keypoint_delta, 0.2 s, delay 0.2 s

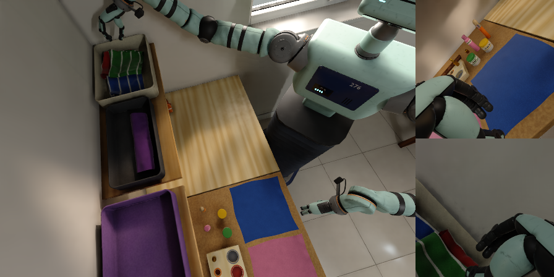R -374 456 614, -24 97 -7, -93 -25 -26, 22, tips 13 22 104, 18 57 105, 4 57 105. L 355 833 40, 0 100 0, 96 0 29, 26, tips 13 -20 104, 18 -59 105, 3 -59 105. Base. Camera 955, -6 92 40, 100 7 0

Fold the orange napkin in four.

R547493500523501507515506501t500500500m500500500 L500500500505500501496500498t500500500m500501500 B500500500
